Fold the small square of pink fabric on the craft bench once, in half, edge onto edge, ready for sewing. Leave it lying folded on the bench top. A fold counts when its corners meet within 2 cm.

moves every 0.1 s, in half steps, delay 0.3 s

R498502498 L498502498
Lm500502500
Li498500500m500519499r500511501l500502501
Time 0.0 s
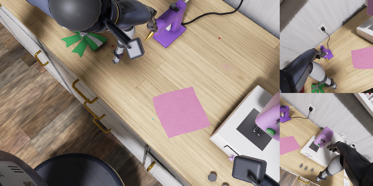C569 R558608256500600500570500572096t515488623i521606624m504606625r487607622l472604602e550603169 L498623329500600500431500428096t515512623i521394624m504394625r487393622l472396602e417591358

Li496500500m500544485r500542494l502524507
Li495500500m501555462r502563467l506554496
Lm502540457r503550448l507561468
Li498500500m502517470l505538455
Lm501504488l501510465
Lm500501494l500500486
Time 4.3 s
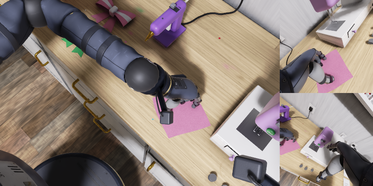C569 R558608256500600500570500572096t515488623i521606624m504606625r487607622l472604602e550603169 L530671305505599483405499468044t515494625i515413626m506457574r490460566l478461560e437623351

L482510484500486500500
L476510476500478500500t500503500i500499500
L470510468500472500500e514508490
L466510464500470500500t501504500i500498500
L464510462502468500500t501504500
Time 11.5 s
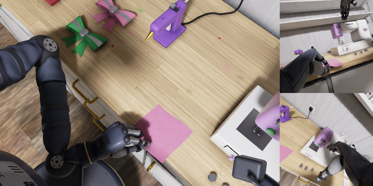C569 R558608256500600500570500572096t515488623i521606624m504606625r487607622l472604602e550603169 L504674281581558506452572449000t514461625i516447626m506456572r490460564l479461558e431656341

Ll500499499
Lr499499499l500499499
L498500498498500500500r499499499
L500492500492500506500
L504482502486500514500
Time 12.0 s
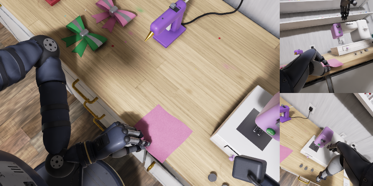C569 R558608256500600500570500572096t515488623i521606624m504606625r487607622l472604602e550603169 L504674281581558506452572449000t514461625i516447626m506456567r491460560l479460555e431656341

L508474508480498520500
L510470512476498524500e496470522
L514470514474500524500e494464526
L516472514474500524500e492466526
L518474518472500526500e490468524
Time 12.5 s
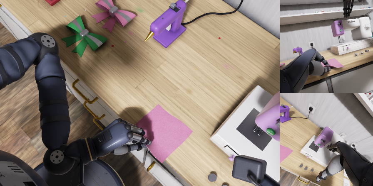C569 R558608256500600500570500572096t515488623i521606624m504606625r487607622l472604602e550603169 L505671282576565500447562442000t514461625i516447626m506456567r490459559l478459554e430655343

L520476520472500526500e488468524
L520482522474500526500e488470522
L522486522474500526500e488472520
L524490524474500526500e488476518
L526494526472500524500e488478514
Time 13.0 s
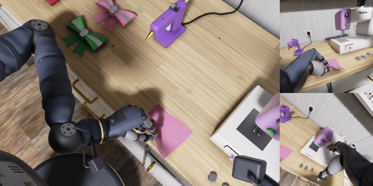C569 R558608256500600500570500572096t515488623i521606624m504606625r487607622l472604602e550603169 L510664286559579481436531430000t514461625i516447626m506456567r490459559l478459554e430647348

L526502526472500524500
L524506526474500524500
L524512524474500526500
L524518524472498526500
L522524522472498524500
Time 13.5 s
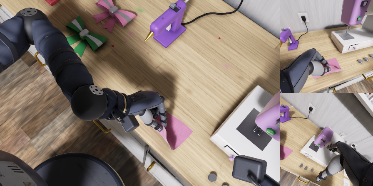C569 R558608256500600500570500572096t515488623i521606624m504606625r487607622l472604602e550603169 L516661292540583460433497426000t514461625i516447626m506456567r490459559l478459554e428641351

L518530520474500524500
L514530516478500522500
L512528512482500518500
L508526506486500512500
L504520504490500508500
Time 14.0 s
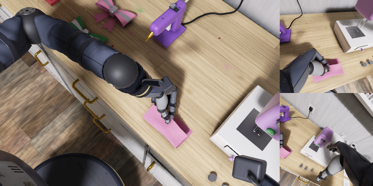C569 R558608256500600500570500572096t515488623i521606624m504606625r487607622l472604602e550603169 L521665298523578441437466430000t514461625i516447626m506456567r490459559l478459554e428641351

L500512502
hold
L496502498500500500500
hold
L498500498
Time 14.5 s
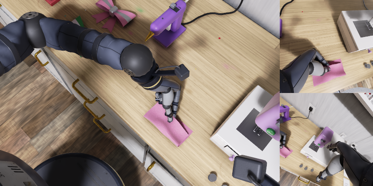C569 R558608256500600500570500572096t515488623i521606624m504606625r487607622l472604602e550603169 L524671300513571431443448437000t514461625i516447626m506456567r490459559l478459554e429643350

hold
hold
hold
hold
hold
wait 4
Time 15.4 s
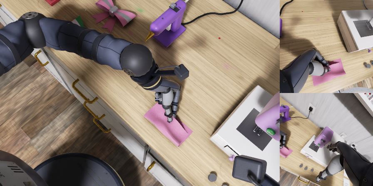C569 R558608256500600500570500572096t515488623i521606624m504606625r487607622l472604602e550603169 L523671300513571430443448437000t514461625i516447626m506456567r490459559l478459554e429643350

hold
hold
hold
hold
hold
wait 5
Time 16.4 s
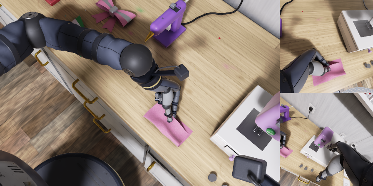C569 R558608256500600500570500572096t515488623i521606624m504606625r487607622l472604602e550603169 L523671300513571430443448437000t514461625i516447626m506456567r490459559l478459554e429643350

hold
hold
hold
hold
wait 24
L502498500
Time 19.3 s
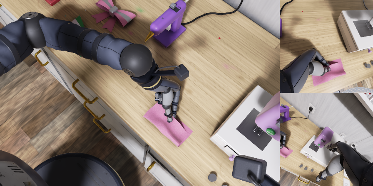C569 R558608256500600500570500572096t515488623i521606624m504606625r487607622l472604602e550603169 L523671300513571430443448437000t514461625i516447626m506456567r490459559l478459554e429643350

L504494500
L506496502
L506500504
L506504502
L502506500
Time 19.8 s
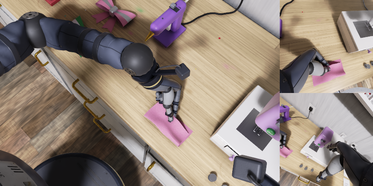C569 R558608256500600500570500572096t515488623i521606624m504606625r487607622l472604602e550603169 L524671301513571430443448437000t514461625i516447626m506456567r490459559l478459554e430643349

L500506500
hold
hold
hold
hold
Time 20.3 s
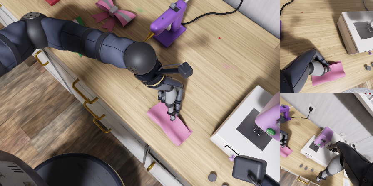C569 R558608256500600500570500572096t515488623i521606624m504606625r487607622l472604602e550603169 L525671302513571430443448437000t514461625i516447626m506456567r490459559l478459554e430643349

hold
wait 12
L498500498
L498498498t502494498i501505499m500500501r500500501e506492500
L500496498t501503499i499495500m500500504r500500502l500500502
L502496502t501512499i499487500m500500506r501502504l501503504
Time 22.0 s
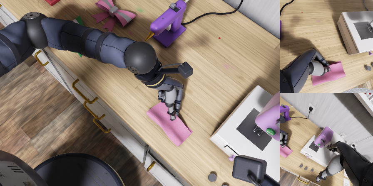C569 R558608256500600500570500572096t515488623i521606624m504606625r487607622l472604602e550603169 L526672302513571430443448437000t514461625i516447626m506456567r490459559l478459554e430643349

L504496506t501514499i499485499m500500506r500502504l501502504
L506492508m500500502r500501503
L508486510t500505500m500500502r500500502l500500502
L510478510
L506466506r500499501
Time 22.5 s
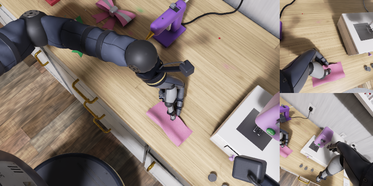C569 R558608256500600500570500572096t515488623i521606624m504606625r487607622l472604602e550603169 L526671302513571430443448437004t515467624i516440626m507457572r490460562l479461557e431641350

L502456502502500500500t500504500i499496500r500499501
L496446496510500494500
L492440490516500484500t500504500i500496500
L484438482522500478500t500506500i500494500
L476438476524500478500t500504500i500496500
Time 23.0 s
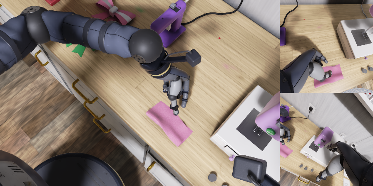C569 R558608256500600500570500572096t515488623i521606624m504606625r487607622l472604602e550603169 L528663305513571431443448436017t515476624i515431625m507457574r490460565l479461559e433637350

L472446470522500480500t500508500i500493500
L474460468520500482500t500504500i500497500e500476506
L478474474514500488500t500506500i500494500
L482482480510500492500
L488492488
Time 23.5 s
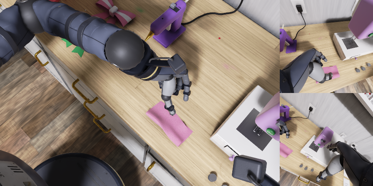C569 R558608256500600500570500572096t515488623i521606624m504606625r487607622l472604602e550603169 L525647301526580445436472428029t515483624i515423625m507456574r490460566l479461559e433629352

hold
hold
hold
hold
hold
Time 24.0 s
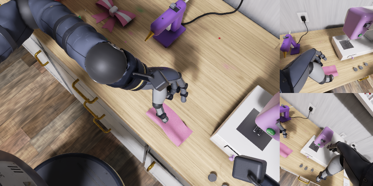C569 R558608256500600500570500572096t515488623i521606624m504606625r487607622l472604602e550603169 L521642297532582452434483426038t514489624i515417625m507456574r490460566l479461559e433626353

hold
hold
hold
hold
hold
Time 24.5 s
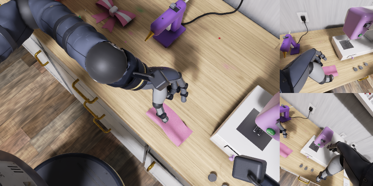C569 R558608256500600500570500572096t515488623i521606624m504606625r487607622l472604602e550603169 L521642297532582452434482427038t514489624i515417625m507456574r490460566l479461559e433626353

hold
hold
